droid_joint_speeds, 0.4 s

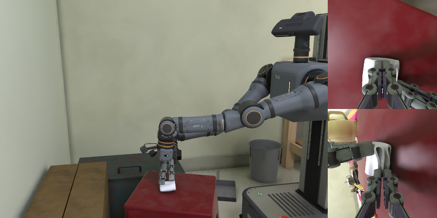R joints 41 -8 43 51 -74 4, 638 44 458, 15 83 -55, -9 -54 -84, 2. L joints 64 -13 22 -7 -80 12, 685 80 471, 11 0 -99, 0 -100 0, 0. Torso joints 325. Camera 849 1176 1007, -16 -96 -21, -99 16 -2

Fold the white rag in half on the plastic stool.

[-0.07, -0.01, 0.11, -0.02, -0.03, 0.03, 1.00, -0.01, 0.00, 0.01, 0.01, 0.03, -0.01, 1.00, 0.000]
